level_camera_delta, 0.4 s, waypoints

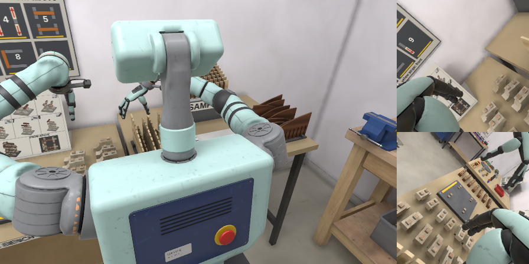R -224 456 862, 0 100 0, -92 0 -40, 81, tips 13 -9 104, 18 87 105, 3 88 105. L -408 396 753, 0 100 0, 40 0 -92, 81, tips 13 10 103, 18 -89 104, 3 -89 105. Base. Camera 658, 2 52 85, 100 -4 0

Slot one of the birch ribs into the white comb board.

R498534506500500500466t500520501i500480501m500479500 L500500500500500500500
